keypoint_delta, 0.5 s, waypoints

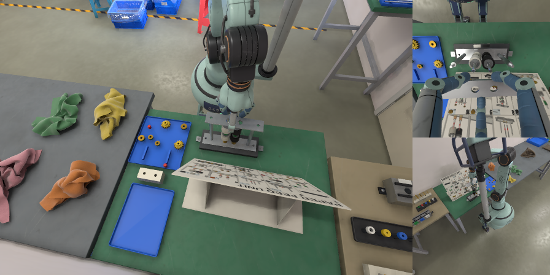R 71 503 344, 0 100 0, 76 0 -65, 49, tips 0 -31 146, 27 14 146, -32 18 147. Base. Camera 1484, -2 88 48, 100 3 0

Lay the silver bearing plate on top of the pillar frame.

R498500507510501495498499506t500503499i497500499m508496498 B500500500
